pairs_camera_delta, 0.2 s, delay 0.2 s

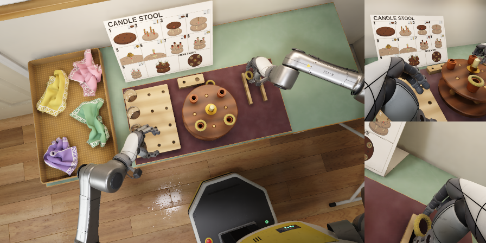R 304 -214 1098, -18 23 95, -17 -96 20, 24, tips 14 21 134, 16 74 136, 7 48 70, -11 46 61. L -98 78 895, 61 8 79, 10 98 -18, 55, tips 13 -15 134, 26 -86 135, 7 -86 136, -11 -43 71. Base. Camera 1087, 0 -18 -98

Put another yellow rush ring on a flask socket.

R: position x=-7 y=-2 z=-11 rotation rx=+3.6 ry=+16.9 rz=-3.0 grip=-15 thumb thumb_x=+1 thumb_y=+10 thumb_z=-2 index index_x=+1 index_y=-9 index_z=-2 middle middle_x=+0 middle_y=+0 middle_z=+0 ring ring_x=+0 ring_y=+0 ring_z=+0 | L: position x=+0 y=+0 z=+0 grip=-1 thumb thumb_x=-1 thumb_y=+0 thumb_z=+0 index index_x=+0 index_y=+1 index_z=+0 middle middle_x=+0 middle_y=+0 middle_z=+0 ring ring_x=+0 ring_y=-1 ring_z=+0 | base forward=+0 left=+0 turn_left=+0.0
